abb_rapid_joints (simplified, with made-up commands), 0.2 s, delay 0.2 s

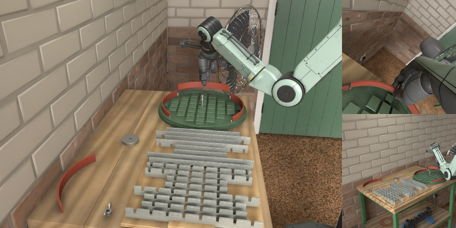R joints 42 26 99 -33 -107 51, 440 -458 60, 0 4 -100, -32 -95 -4, 0, tips 19 47 148, 31 64 150, 8 65 150, -14 52 67. Torso joints 627. Base. Camera 776 733 514, -14 -88 -44, -99 16 -1
MoveAbsJ [42.3,25.8,98.9,-33.1,-106.8,51.4], v10, fine, tool0;
g_MoveTo 0.0;
Set_thumb [19.1,46.7,148.3];
Set_index [30.7,63.8,149.9];
Set_middle [8.2,64.5,150.0];
Set_ring [-13.5,52.1,67.0];
Set_torso [626.7];
Set_base [0.0,0.0,0.0];

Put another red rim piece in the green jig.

MoveAbsJ [41.0,24.3,99.7,-35.9,-104.7,52.9], v60, fine, tool0;
g_MoveTo 0.2;
Set_thumb [19.3,64.5,141.4];
Set_index [29.1,56.2,146.9];
Set_middle [7.1,56.5,145.9];
Set_ring [-13.6,52.3,67.2];
